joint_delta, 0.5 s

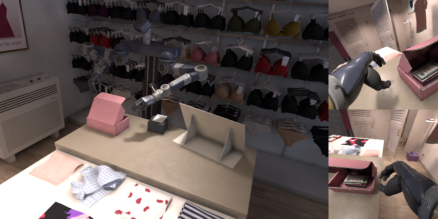R joints 73 99 -99 128 46 -39 103, 463 -154 206, 21 51 -83, 97 -22 10, 15, tips 15 32 124, 24 62 125, 6 63 125, -10 40 66, -21 39 59. L joints 78 91 -111 110 2 -5 106, 528 225 175, 38 -45 -81, -88 10 -47, 55, tips 15 -12 124, 24 -82 125, 7 -82 125, -10 -40 66, -21 -39 60. Torso joints 616. Base. Camera 1718 935 820, -83 -36 -41, -43 90 7

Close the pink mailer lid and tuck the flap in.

R476512599474701423319494t500503500i500496500m500497500r500500501l500499500 L469533501440471586473507t500504500i500496500m500496500r500500500l500500500 T499 B500500500
